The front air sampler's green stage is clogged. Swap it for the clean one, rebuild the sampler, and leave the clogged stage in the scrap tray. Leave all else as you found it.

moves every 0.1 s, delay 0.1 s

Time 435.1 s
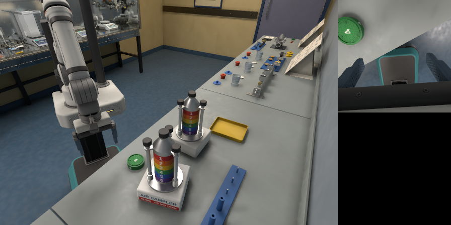C534 R436626380500600500414500450110e405501437

hold
R500497500
R500491500e500491500
R500482500e500482500
R500475500e500476501
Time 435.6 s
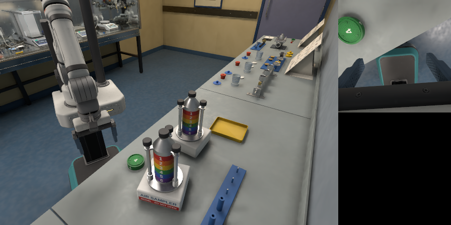C534 R436622380500600500414500450110e404498438

R500473500e499476503
R500474500e499477502
R500477500e500478501
R500480500e500479499
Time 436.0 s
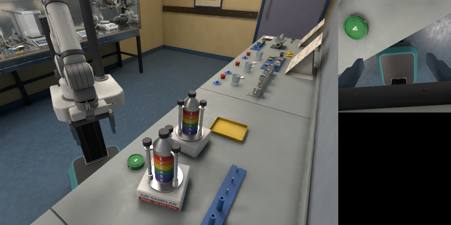C534 R436612380500600500414500450110e404488438

R500482500e501480498
R500487500e502483496
hold
hold
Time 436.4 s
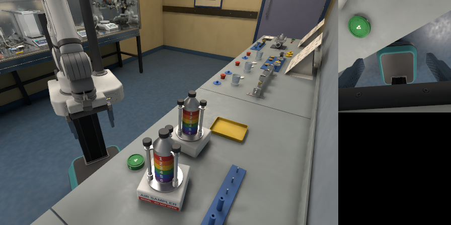C534 R436607380500600500414500450110e405482437

hold
hold
hold
hold
B504500500
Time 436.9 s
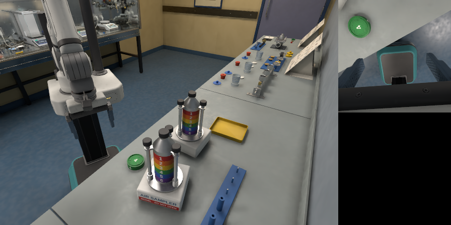C534 R436607380500600500414500450110e405482437

B512500500
B522500500
B531500500
B539500500
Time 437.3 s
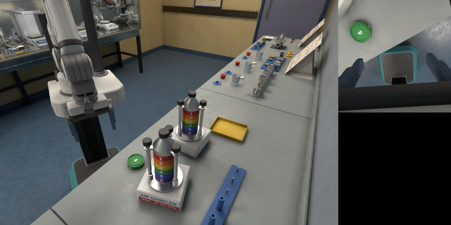C534 R440607373500600500414500450110e409482431

R500500500 B544500500
B547500500
B549500500
B548500500
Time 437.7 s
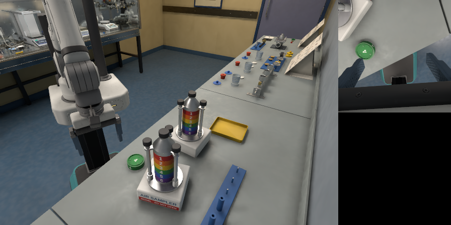C534 R449607357500600500414500450110e418482415

B544500500
B538500500
B531500500
B522500500
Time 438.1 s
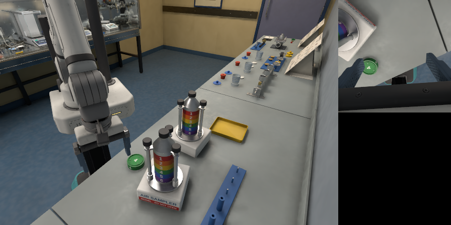C534 R457607344500600500414500450110e426482401

B512500500
hold
hold
hold
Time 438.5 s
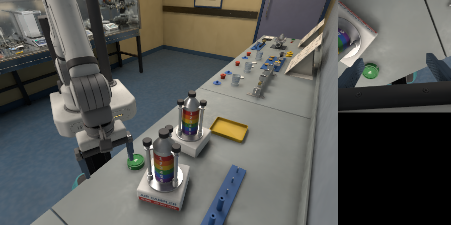C534 R459607341500600500414500450110e427482398

hold
R498489506500505500460
R496477514500512500460
R495461524500520500460
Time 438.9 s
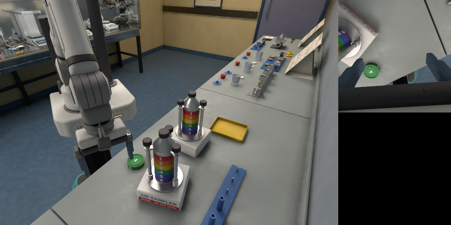C534 R458603343500600500410500456110e425480403

R497454532500526500500
R505453540500530500500
R514460546501533500460
R527472549501533500460
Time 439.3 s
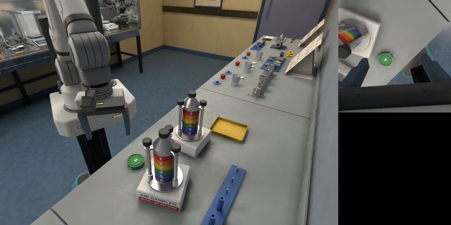C534 R460585359500600499400500495084e416474422

R536484550501532500460
R542493550501531500460
R545498549501530500463
R546500548501529500500
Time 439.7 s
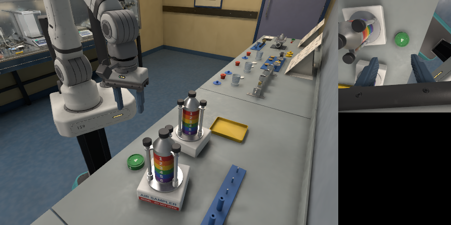C534 R476581378499600499408500538048e415473429

R547501548501528499500
R547501549501528499500
R546501549501528499500
R546500549501529500500
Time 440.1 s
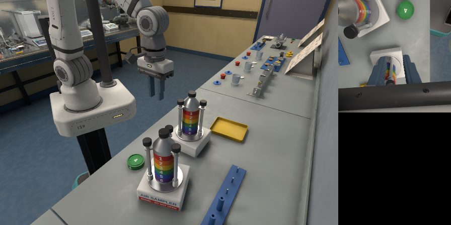C534 R494581397500600499429500571029e422473430

R546500548501529500500
R547501549500529499500
R546501548500528499500
R541501544501525499500
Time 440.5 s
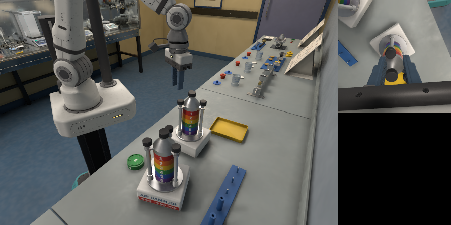C534 R513581416500600499463501593029e434476432

R535500537501521500500
R526500527501516500500
R518501518500510500500
R509501508500505499500
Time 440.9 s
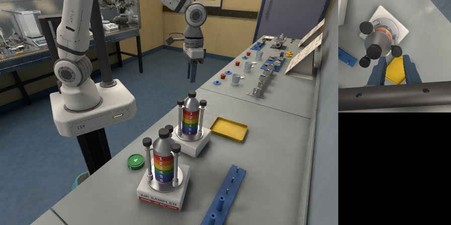C534 R524581428499600500485500599029e442479435

R503500503
hold
hold
hold
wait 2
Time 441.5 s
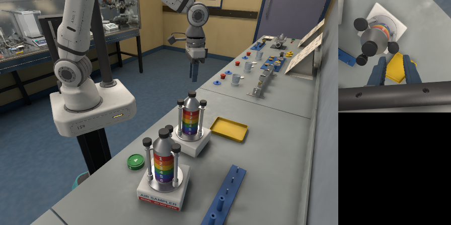C534 R525581429500600500487500599029e443479435

R500499499
hold
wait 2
R500508500
R499517499500501500500
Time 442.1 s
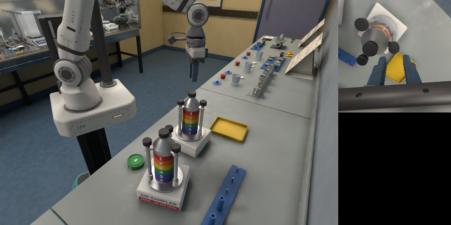C534 R525581429500600500487500599029e443479435

R498525498
R499526498
R499524499
R500521500
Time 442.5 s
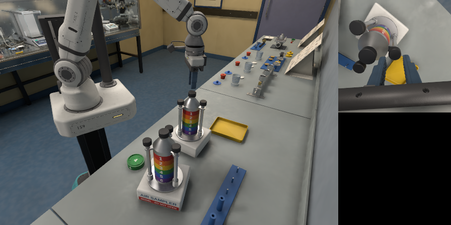C534 R524590428500600500488500599029e448481434

R499517501
R500513500
R500507500
R500503500
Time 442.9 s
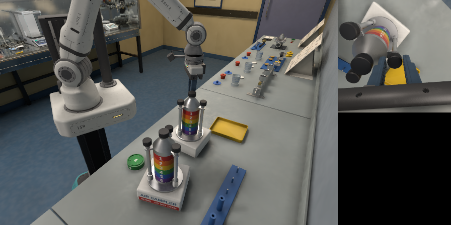C534 R524597428500600500488500599029e451483434

hold
hold
hold
R500499500501496500491
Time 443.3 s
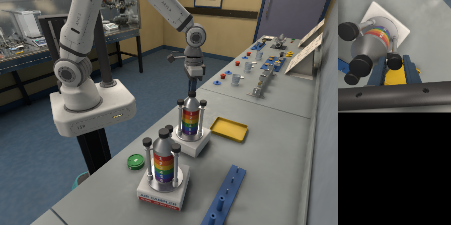C534 R524597428500600500488500599029e450483434

R500499500501489500500
R500499500500470500500
R500500500500450500500
R500500500500438500500
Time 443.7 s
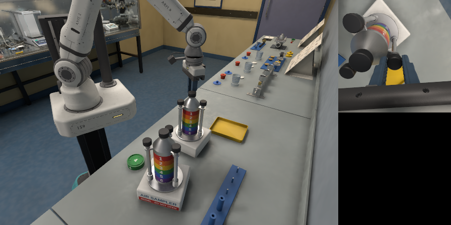C534 R524597428500600500451500587025e451483434

R500500500500436500492
R500500500500436500500
R500500500500436500500
R500500500500436500500
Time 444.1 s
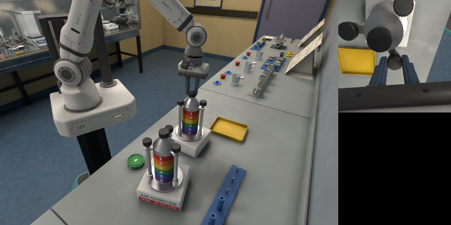C534 R524597428500600500401500517025e451483434

R500500500500436500500
R500500500500436500500
R500500500500436500500
R499500500500436500500
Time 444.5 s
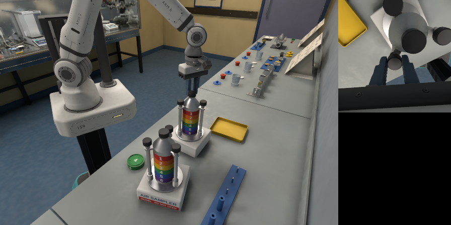C534 R525597428500600499425499434025e451483434

R499500500501436500500
R499500500501436500500
R499500499501436500500
R499500499500435500500
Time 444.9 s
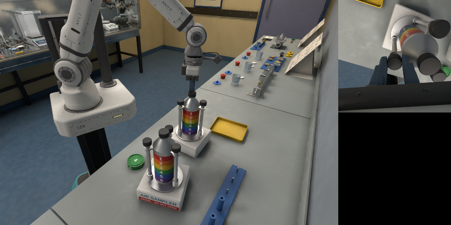C534 R525597428500600499505499400025e450483434

R499500499500436500500
R499500499501436500500
R499500499501436500500
R499500499500436500500
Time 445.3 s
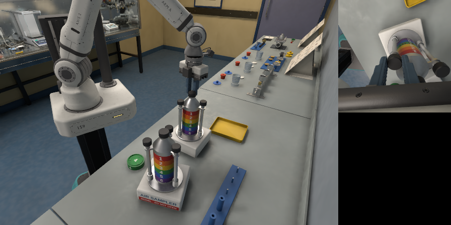C534 R525597428500600500581500442025e450482434

R499500499500436500500
R500500499500436500500
R500500499500436500500
R500500499500436500500
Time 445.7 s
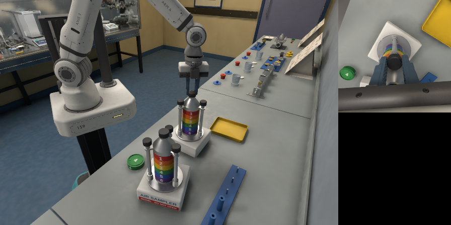C534 R524597428500600500596500527025e450483434

R500500499500436500500
R500500499501436500500
R500500499501440500500
R500500499500461500500
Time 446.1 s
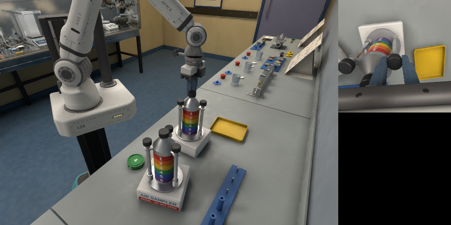C534 R524597428499600500541500591025e451483434

R500500499500484499500
hold
hold
R500500499500504500514
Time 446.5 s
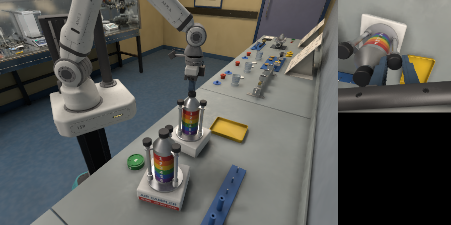C534 R524597428500600500528500596025e450483434

R500499499500511500505
R500496499500531500500
R500492500500551500500
R500491501500562500500
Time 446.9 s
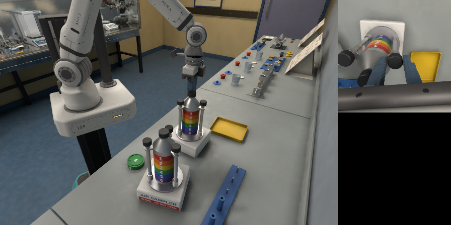C534 R524596428500600500562500578030e450482434

R500492501500564500500
R500496500500564500500
R500498500500564500500
R500500500500564500500
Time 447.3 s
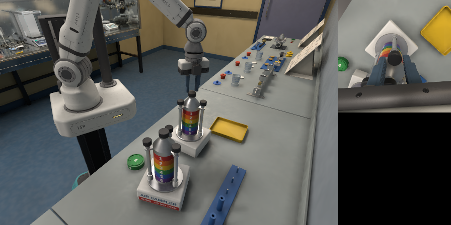C534 R524594428501600500600499500030e448481434

R500500500500564501500
R500500500500564501500
R500499500500564500500
R500499500500564500500
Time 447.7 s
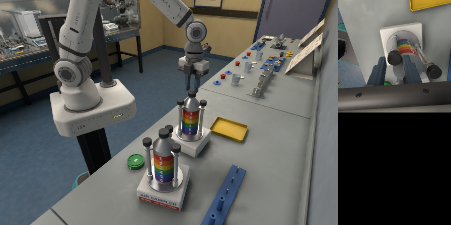C534 R524594428500600500563500422030e448481434

R500500500500564500500
R500500500500564501500
R500500500500564501500
R500500500500564500500
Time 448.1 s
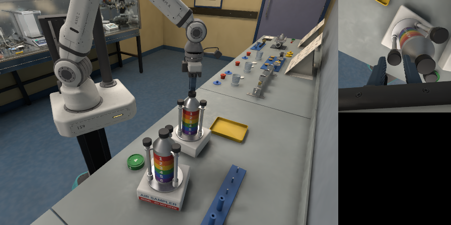C534 R524593428500600500479500402030e449482434

R500500500500564500500
R500500500500564500500
R500500500500564500500
R500500500500564500500
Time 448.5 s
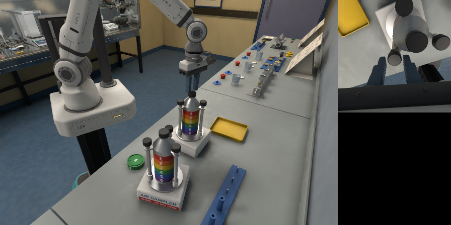C534 R525593428500600500410500455030e449482434

R500500500500564500500
R500500500500564500500
R499500500500564500500
R499502500500564500500
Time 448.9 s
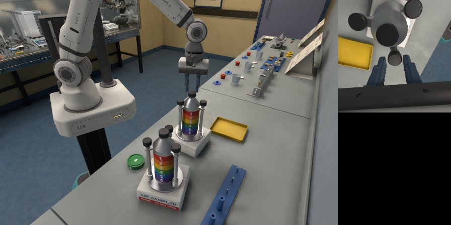C534 R524594428500600500409500542030e449482434

R500505500500564500500
R501508500500564500500
R500509500500560501500
R499506500500539500500
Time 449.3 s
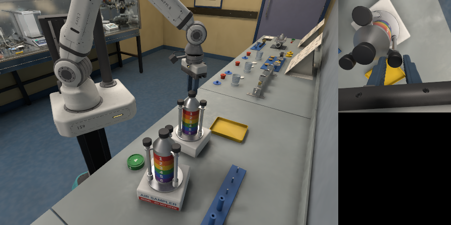C534 R524596428500600500474500597030e450482434

R500502500500516500500
hold
hold
R500500500
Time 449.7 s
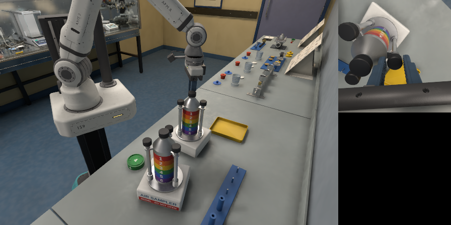C534 R525597428500600501488499599030e451483434

R500500500500498500492
R500500501500494500500
R500500501500480500500
R499500500500459500500
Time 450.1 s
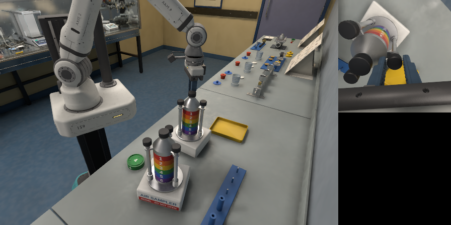C534 R525597428500600500477500597025e451483434

R499500500500443499500
R499500500500437499500
R499500500500436500495
R499500500500435500500
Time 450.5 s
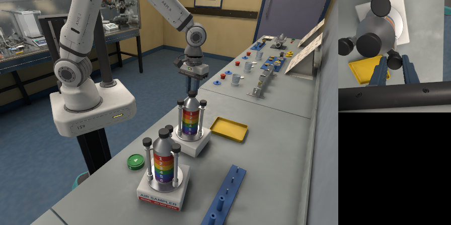C534 R525597428500600500412500548025e450482434

R500500500500436500500
R500500500500436500500
R500500500500436500500
R500500500500436500500
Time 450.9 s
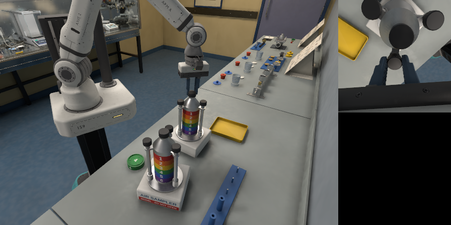C534 R524597428500600500408500462025e450483434

R500500500500436500500
R500500500500436500500
R500500500500436500500
R500500500500436500500
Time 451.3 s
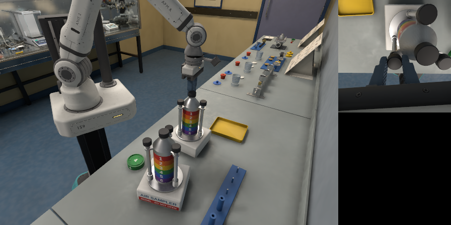C534 R524597428500600500472500404025e450482434

R500500500500436500500
R500500500501436500500
R500500500501436500500
R500500500501436500500
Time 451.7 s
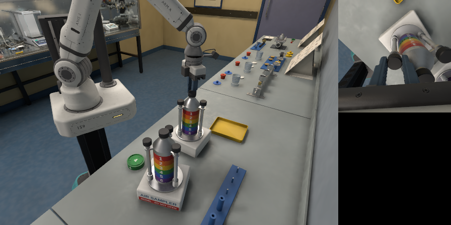C534 R524597428500600500557500418025e450482434

R500500500500436500500
R500500500500436500500
R500500500500436500500
R500500500501436500500
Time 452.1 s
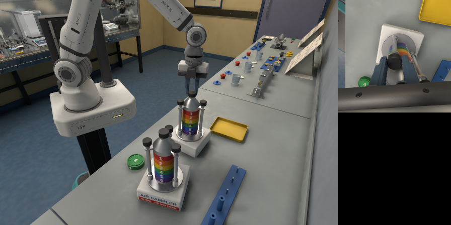C534 R524597428500600500600500493025e450482434

R500500500501436500500
R500500500501436500500
R500500500500435499500
R500500500500436499500
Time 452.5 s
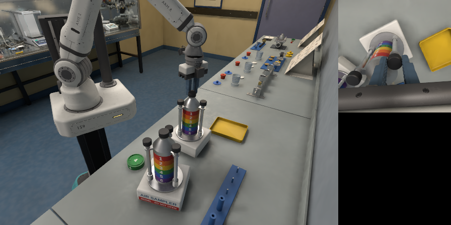C534 R525597428500600500568500574025e451483434

R500500500500449499500
R499500500500473500500
hold
hold
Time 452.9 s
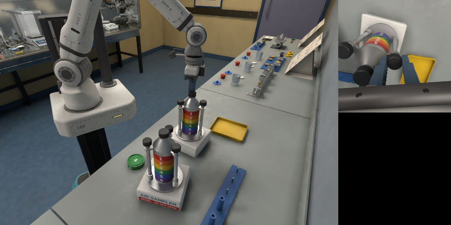C534 R525597428500600500528500596025e450482434

hold
R499500500500504500515
R499499500500511500505
R499496500500531500500
R500492500500551500500
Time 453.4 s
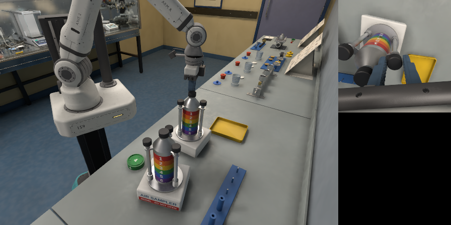C534 R524597428500600500537500593037e450482434

R500491500500562500500
R500492500500564500500
R501495500500564500500
R501498500500564500500
